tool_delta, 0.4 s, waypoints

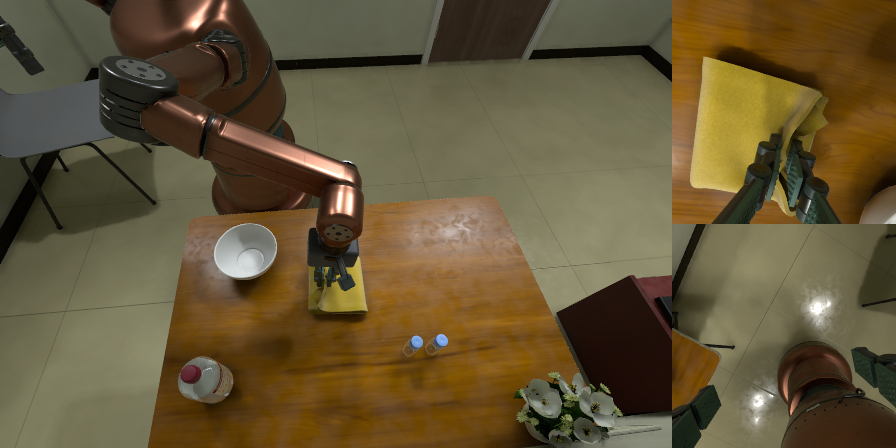R -614 348 607, 0 100 0, -77 0 63, 138. L -17 692 294, -12 99 -1, -99 -12 -4, 9. Camera 739, 1 84 54, 100 -1 0

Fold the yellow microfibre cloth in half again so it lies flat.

R500501500500500500500 L500474461518500500499
